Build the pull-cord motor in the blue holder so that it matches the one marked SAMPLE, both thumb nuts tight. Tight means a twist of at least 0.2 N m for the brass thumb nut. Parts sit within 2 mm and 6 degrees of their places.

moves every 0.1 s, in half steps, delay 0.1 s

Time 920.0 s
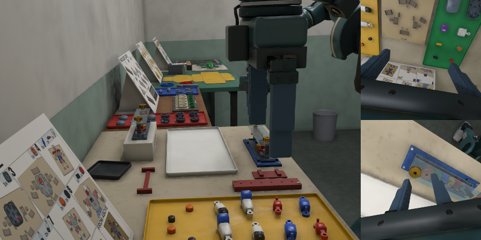C515 R562576557500600501569501428038e627490578 L524529354500600500499500400110e595472327

R500500457500464500500
R499500459500464500500
R498500461500462500500
R499500459500462500500
R499500459500464500500
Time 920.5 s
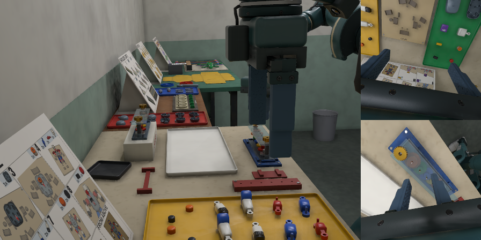C515 R562575545500600501590501457038e624495580 L524529354500600500499500400110e595472327

R499500459500464500500
R498500456500462500500
R501500455498462499500
R500502457498464499500
R501502460500464500500
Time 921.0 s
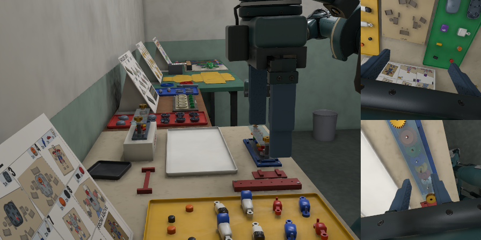C515 R563575534499600501600501490038e619506581 L524529354500600500499500400110e595472327

R499500459500462500500
R501500460500462500500
R501500460500464500500
R501506460500464500500
R498514462500464500500
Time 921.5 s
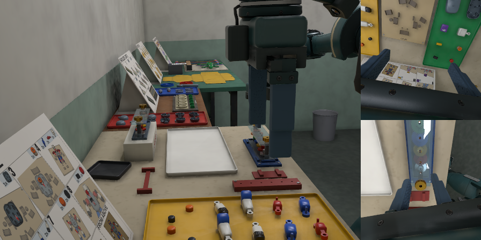C515 R563576523499600501597501525038e612524580 L524529354500600500499500400110e595472327

R500526474500476500500
R499532487
R500530496500498500500
R500524500
R500516500
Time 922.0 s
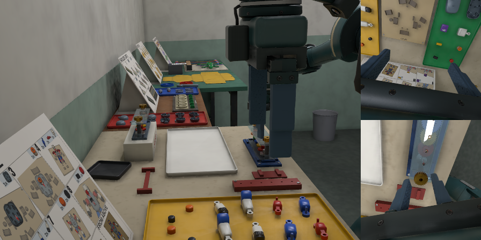C515 R563582517499600500591501542038e608534577 L524529354500600500499500400110e595472327

R500508500
R500504500
hold
hold
hold
